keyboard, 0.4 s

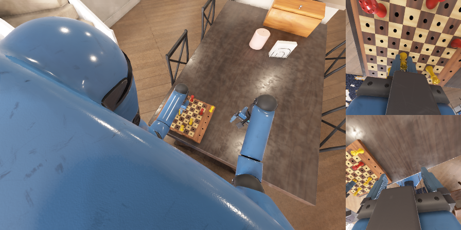R 356 706 291, 0 100 0, 72 0 -69, 94. L 46 851 461, 0 100 0, 89 0 -46, 19. Camera 912, 0 89 45, 100 0 0

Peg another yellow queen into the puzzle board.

L> r2 z14
